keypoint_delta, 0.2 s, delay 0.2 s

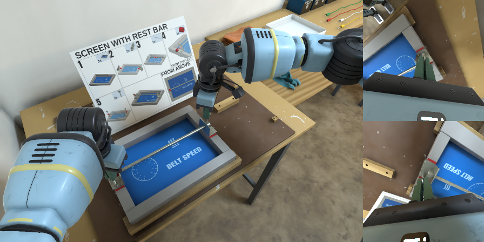R 73 546 484, 0 100 0, -32 0 -95, 4. L -195 545 272, 0 100 0, -98 0 21, 3. Base. Camera 1532, -1 77 64, 100 2 0

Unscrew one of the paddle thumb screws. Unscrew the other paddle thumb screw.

R500500500510500531490500469 L500500500467500507533500493 B500500500
